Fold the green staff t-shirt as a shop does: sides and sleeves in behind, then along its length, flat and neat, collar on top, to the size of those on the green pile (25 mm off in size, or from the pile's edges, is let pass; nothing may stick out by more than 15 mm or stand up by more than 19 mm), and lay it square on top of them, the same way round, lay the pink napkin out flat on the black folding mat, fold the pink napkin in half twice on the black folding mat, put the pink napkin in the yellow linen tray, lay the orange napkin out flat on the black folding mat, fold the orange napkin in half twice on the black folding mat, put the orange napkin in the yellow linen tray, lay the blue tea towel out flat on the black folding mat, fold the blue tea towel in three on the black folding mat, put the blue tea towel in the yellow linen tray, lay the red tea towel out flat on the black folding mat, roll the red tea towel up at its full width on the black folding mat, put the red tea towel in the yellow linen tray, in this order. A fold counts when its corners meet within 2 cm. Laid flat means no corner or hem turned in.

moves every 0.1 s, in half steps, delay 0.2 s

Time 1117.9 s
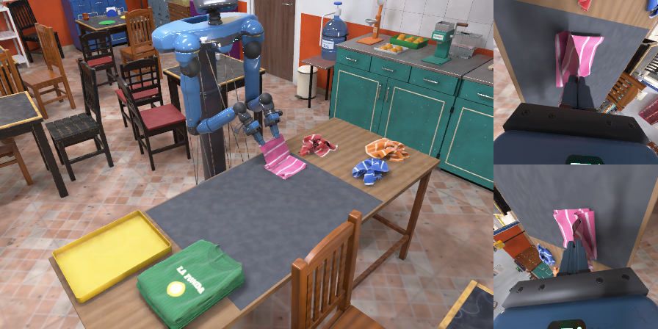C534 R514760689552578465449561560002e416752731 L534760706526578442551438440006e500751808

hold
hold
hold
hold
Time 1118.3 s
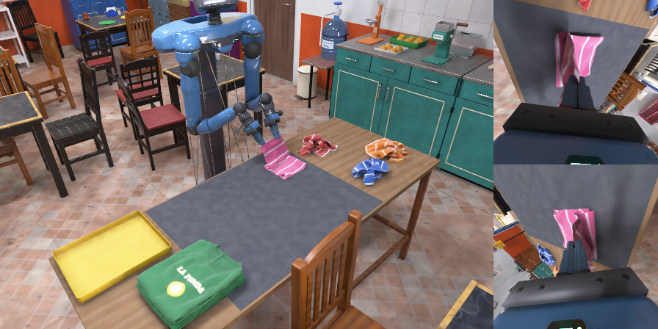C534 R514760689552578465449561560002e416752731 L534760705526578442551438440006e500751808

hold
hold
hold
hold
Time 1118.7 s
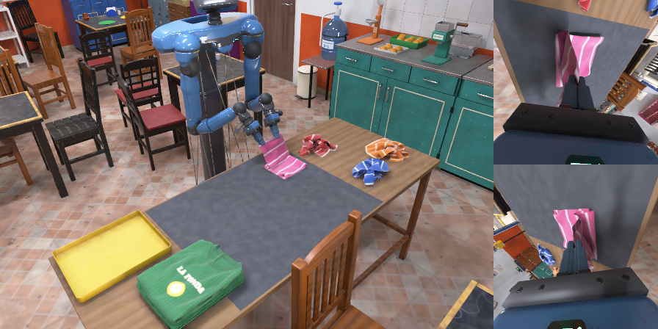C534 R514760689552578465449561560002e416752731 L534760706526578443551439440006e500751808

hold
hold
hold
hold
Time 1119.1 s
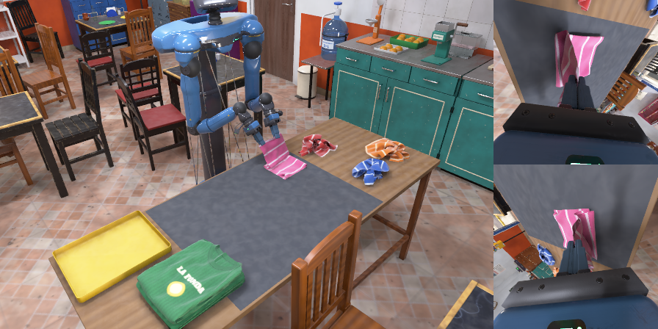C534 R514760689552578465449561560002e416752731 L534760706526578442551438440006e500751808

hold
hold
hold
hold
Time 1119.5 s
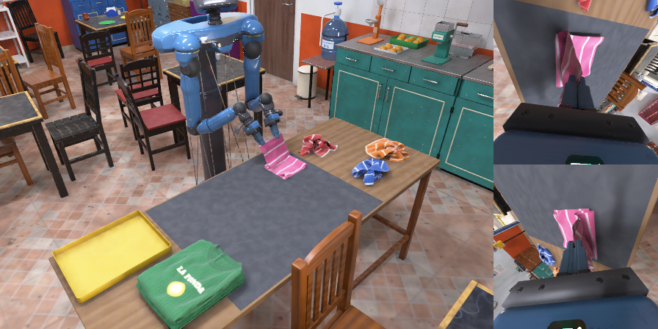C534 R514760689552578465449561560002e416752731 L534760706526578442551438440006e500751808

hold
hold
hold
hold
hold
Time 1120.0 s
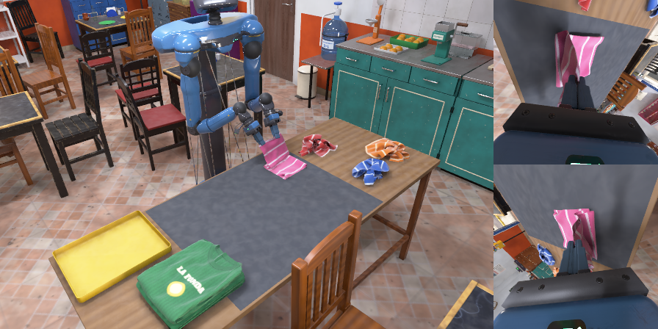C534 R514760689552578465449561560002e416752731 L534760706526578443551439439006e500751808

hold
hold
hold
hold
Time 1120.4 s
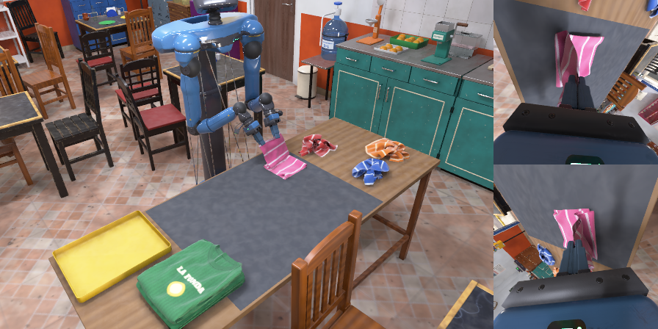C534 R514760689552578465449561560002e416752731 L534760706526578442551438440006e500751808

hold
hold
hold
hold
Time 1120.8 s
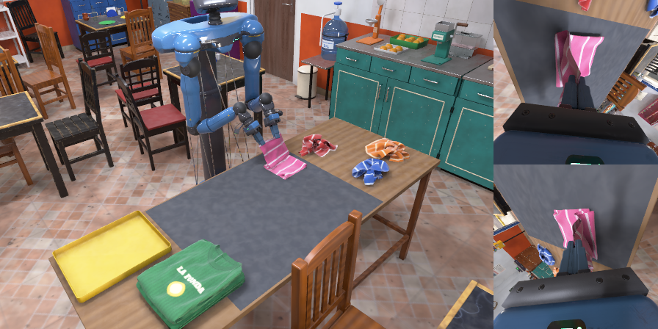C534 R514760689552578465449561560002e416752731 L534760705526578443551439440006e500751808

hold
hold
hold
hold
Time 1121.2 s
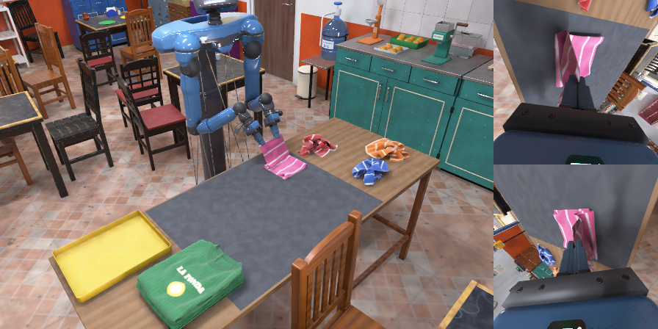C534 R514760689552578465449561560002e416752731 L534760706526578442551438440006e500751808

hold
hold
hold
hold
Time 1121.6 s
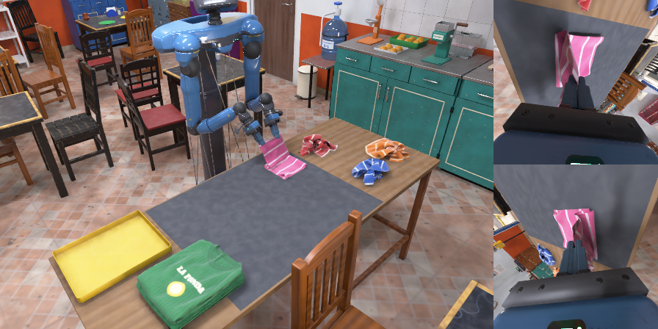C534 R514760689552578465449561560002e416752731 L534760706526578442551438440006e500751808

L500500500
hold
hold
hold
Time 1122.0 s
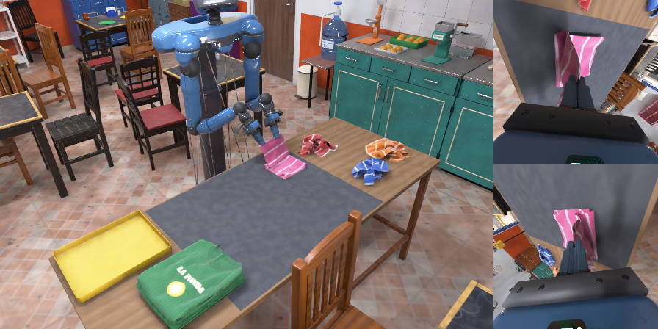C534 R514760689552578465449561560002e416752731 L534760705526578443551439440006e500751808

hold
hold
hold
hold
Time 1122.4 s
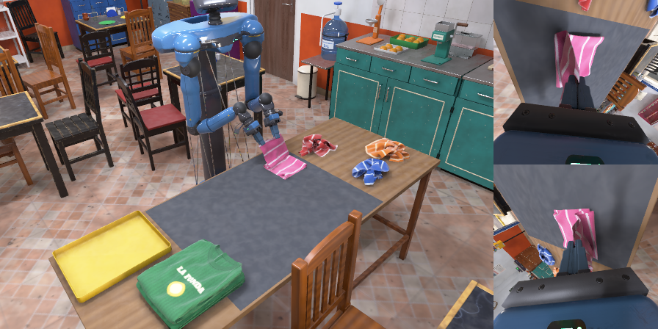C534 R514760689552578465449561560002e416752731 L534760706526578442551438440006e500751808

hold
hold
hold
hold
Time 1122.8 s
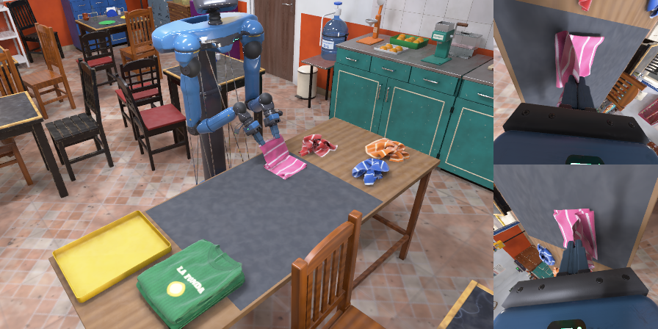C534 R514760689552578465449561560002e416752731 L534760706526578443551439440006e500751808

hold
hold
hold
hold
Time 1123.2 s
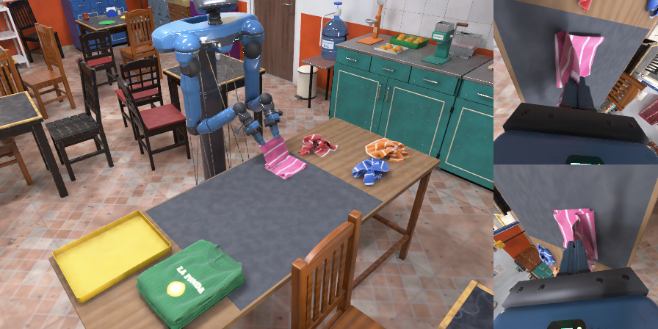C534 R514760689552578465449561560002e416752731 L534760706526578443551439440006e500751808

hold
hold
hold
hold
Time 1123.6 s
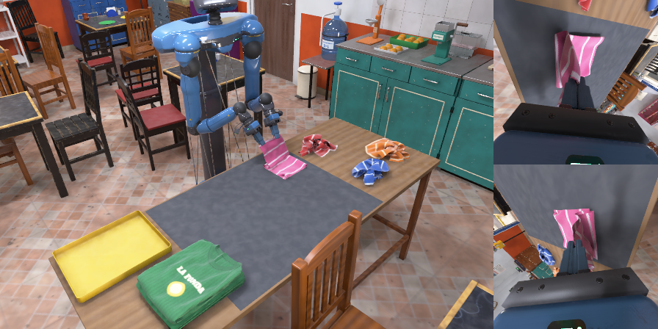C534 R514760689552578465449561560002e416752731 L534760706526578443551438440006e500751808

hold
hold
hold
hold
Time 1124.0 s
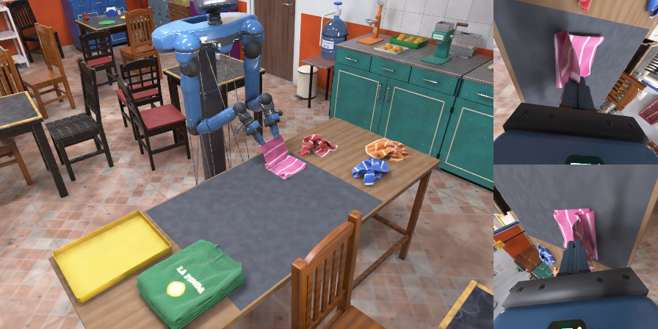C534 R514760689552578465449561560002e416752731 L534760706526578443551439440006e500751808

hold
hold
hold
hold
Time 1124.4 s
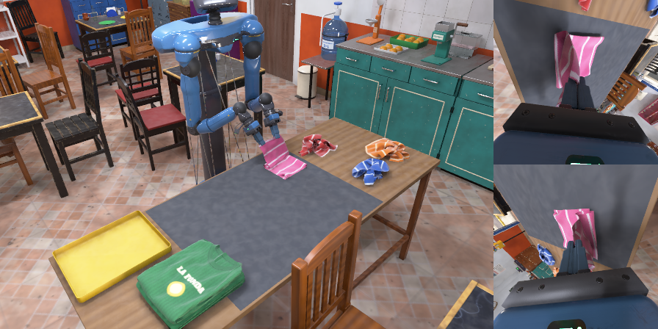C534 R514760689552578465449561560002e416752731 L534760706526578442551438440006e500751808

hold
hold
R492484508 L492484508
R484470516 L482468518
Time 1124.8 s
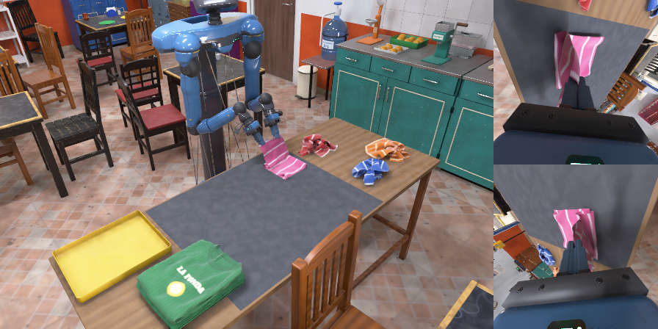C534 R514760689552578465449561560002e416752731 L534760706526578443551438440006e500751808

R476466522 L474464526
R472468526 L471468532
R472480530 L471480532
R471496532 L474496530
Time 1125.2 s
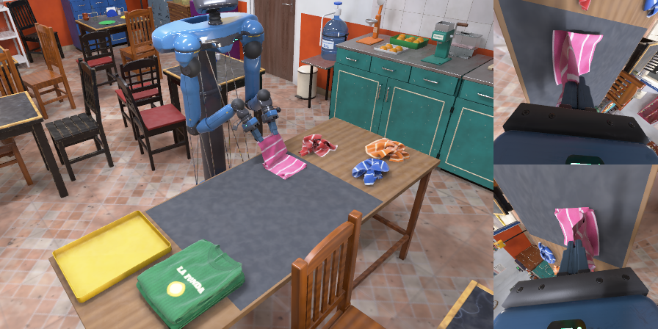C534 R511755691552578465449562560002e415752731 L531755709526578443551439440006e500751809

R473504532 L476506528
R474510530 L476512526
R476526528498500498500 L478526526496500498500
R480540524494500496500 L480540526494500496500
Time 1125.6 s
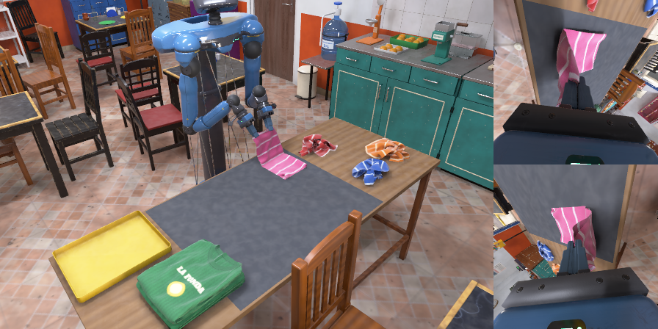C534 R504753698552578465449562560002e408751732 L524753716526578443551438440006e500750816

R486544520492500494500 L486546522494500494500
R492540514494500494500 L490540514494500494500
R496524506 L496524508496500496500
L500508502
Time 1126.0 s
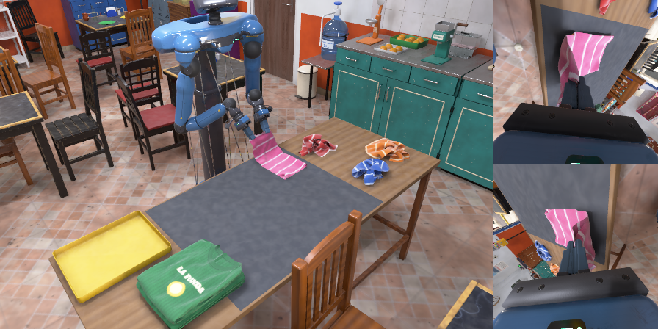C534 R500760704554575462451565558002e395749732 L520761721528575440549435442006e501746830

L500502500
R500500500
hold
R500500500498500498500
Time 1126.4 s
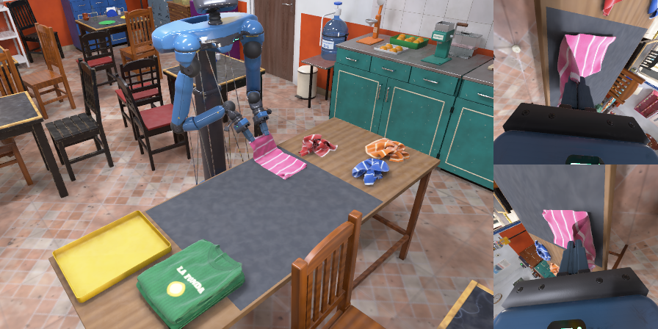C534 R500763704555574461452566557002e392748731 L520764722529573439548433443006e502745834

hold
hold
hold
R504500494508500506500 L506500492506500506500
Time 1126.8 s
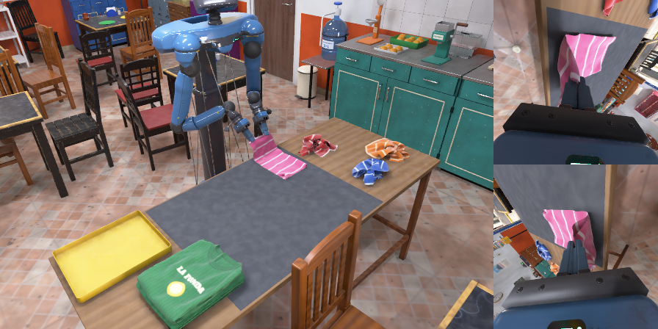C534 R500763705556573461453567557002e392748731 L520764722529573439548433443006e502745834

R512500486514500512500 L512500484512500512500
R522500474516500514500 L522500472516500514500
R531502464516500514500 L531502464518500514500
R533500459516500514500 L535500461518500514500
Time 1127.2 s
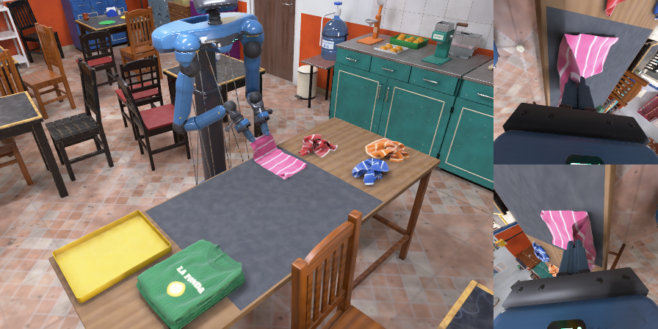C534 R501763703553577465450562560002e397749733 L521764720526577442551438440006e500747829

R533498459516500514500 L535498461516500514500
R533500463518500516500 L535500463518498514500
R533504463518500516500 L533502465518498514500
R533506463518500516500 L535504465518500514500
